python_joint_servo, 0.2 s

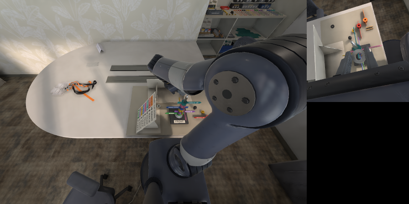R joints -23 13 103 -37 82 -59, 382 -7 378, 4 -64 -77, -100 -6 0, 32. Torso joints 545. Base. Head 0 56. Camera 11 154 818, 56 0 -83, 0 -100 0
arm.servo_j([-0.404, 0.220, 1.794, -0.649, 1.435, -1.035])
arm.gripper.move(0.032)
torso.move(0.545)
base.move(0.000, 0.000, 0.000)
head.move(-0.002, 0.979)

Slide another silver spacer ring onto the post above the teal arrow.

arm.servo_j([-0.297, 0.226, 1.798, -0.690, 1.365, -1.104])
arm.gripper.move(0.001)
